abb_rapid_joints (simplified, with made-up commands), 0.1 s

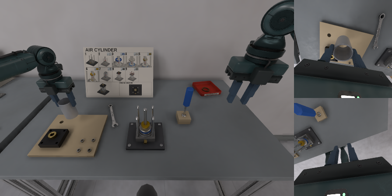R joints 102 58 -80 107 102 -107 -119, 420 -273 257, 0 0 -100, -17 -99 0, 28. L joints 93 51 -93 76 92 -90 -156, 541 351 136, 0 0 -100, -1 -100 0, 55. Torso joints 357. Base. Head 0 38. Camera 116 0 497, 79 0 -62, 0 -100 0
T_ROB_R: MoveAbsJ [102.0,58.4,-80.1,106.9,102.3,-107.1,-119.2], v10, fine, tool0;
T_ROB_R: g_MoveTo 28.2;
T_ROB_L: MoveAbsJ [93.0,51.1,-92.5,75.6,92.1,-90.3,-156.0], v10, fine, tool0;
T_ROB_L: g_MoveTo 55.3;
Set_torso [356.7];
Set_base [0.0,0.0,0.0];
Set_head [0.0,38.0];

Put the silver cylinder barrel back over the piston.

T_ROB_R: MoveAbsJ [102.0,58.5,-80.1,106.9,102.3,-107.2,-119.2], v10, fine, tool0;
T_ROB_L: MoveAbsJ [97.5,49.9,-91.3,79.0,94.2,-95.4,-151.2], v300, fine, tool0;
T_ROB_L: g_MoveTo 45.4;
Set_torso [355.9];
Set_base [0.2,0.0,0.0];
Set_head [0.1,37.9];
